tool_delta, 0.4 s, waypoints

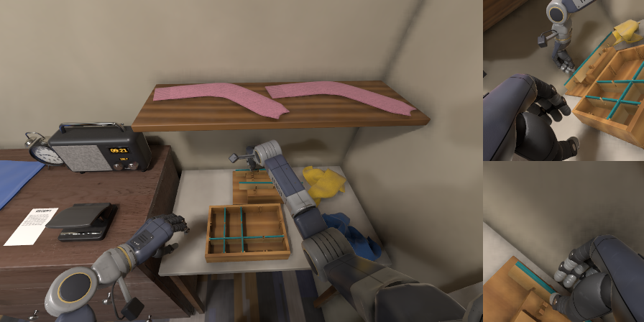R 40 600 582, -3 99 12, -18 -12 98, 15, tips 14 32 125, 21 62 125, 4 62 125, -13 62 122, -28 64 110. L -170 536 245, 27 88 39, -50 47 -72, 29, tips 15 -25 124, 21 -69 125, 4 -69 125, -12 -70 122, -28 -72 109. Base. Head -3 44. Camera 1473, 0 70 71, 100 0 0

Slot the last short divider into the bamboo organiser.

R499497523500500500499t500500500i500500500m499500500r500500500l500500500 L500500500500500500501t500500500i500500500m500500500r500500500l500500500 B500500500
